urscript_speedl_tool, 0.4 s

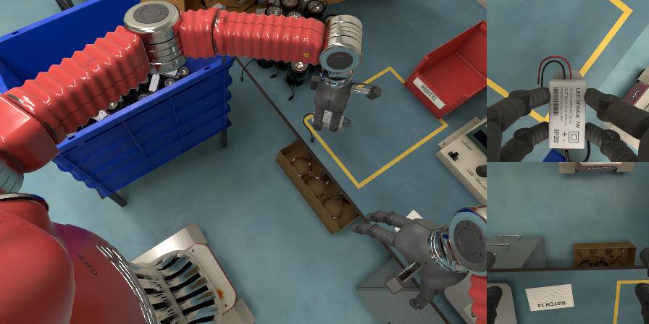R 280 561 46, 0 100 0, -56 0 83, 126, tips 18 -74 147, 18 74 147, -18 74 147, -18 -74 147. L 233 669 378, 19 98 -7, -36 1 -93, 27, tips 18 21 146, 18 -22 146, -18 -22 146, -18 21 146. Camera 1285, 4 93 36, 100 -4 0

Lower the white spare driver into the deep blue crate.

speedl(in_tool([0.000, 0.000, 0.000, 0.00, 0.00, 0.00]), a=5) # right
rq_move(0) # right
set_thumb([0.000, 0.000, 0.000]) # right
set_index([0.000, 0.000, 0.000]) # right
set_middle([0.000, 0.000, 0.000]) # right
set_ring([0.000, 0.000, 0.000]) # right
speedl(in_tool([-0.001, 0.000, -0.001, 0.00, 0.00, 0.00]), a=5) # left
rq_move(230) # left
set_thumb([0.000, 0.000, 0.000]) # left
set_index([0.000, 0.000, 0.000]) # left
set_middle([0.000, 0.000, 0.000]) # left
set_ring([0.000, 0.000, 0.000]) # left
